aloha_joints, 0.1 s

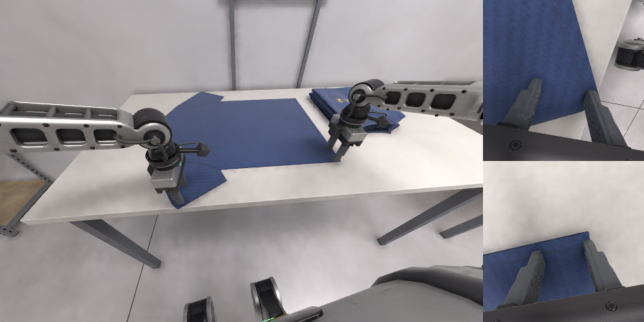R joints 106 69 -121 87 -83 73 -64, 444 -436 18, 0 0 -100, -99 17 0, 46. L joints 100 27 -112 105 -86 71 -24, 408 82 19, 0 0 -100, -99 17 0, 50. Torso joints 330. Base. Head -14 46. Camera 118 -20 404, 68 -17 -72, -25 -97 0
[1.739, 0.469, -1.958, 1.827, -1.497, 1.238, -0.420, 0.45, 1.842, 1.199, -2.120, 1.521, -1.452, 1.281, -1.125, 0.42, 0.330, 0.000, 0.000, 0.000, -0.248, 0.799]

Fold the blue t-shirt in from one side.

[1.733, 0.461, -1.972, 1.818, -1.502, 1.223, -0.422, 0.45, 1.828, 1.196, -2.122, 1.516, -1.453, 1.266, -1.127, 0.42, 0.330, 0.000, 0.000, 0.000, -0.248, 0.797]
